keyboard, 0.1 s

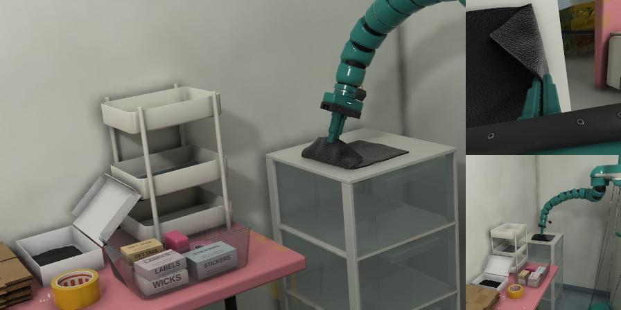R 225 511 1927, -35 91 -22, -77 -41 -49, 3. Camera 679, -3 26 96, 99 10 0

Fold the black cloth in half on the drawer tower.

> d15 r2 w9 k1 j1 x2
